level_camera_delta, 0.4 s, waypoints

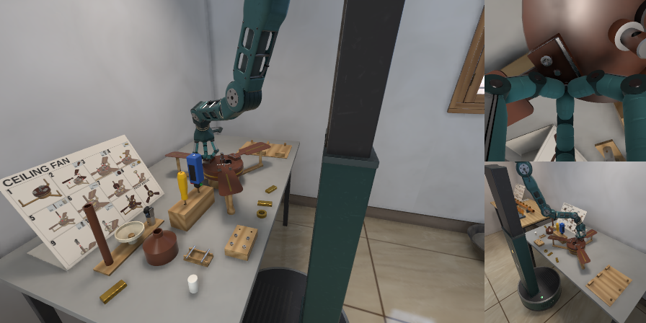R -180 408 949, 0 100 0, 18 0 -98, 3, tips 0 -10 137, 11 6 137, -6 3 134. Base. Camera 1249, -1 41 91, 100 3 0

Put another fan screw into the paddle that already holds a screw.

R498501500500500500505t500497500i502501500m497502500 B500500500
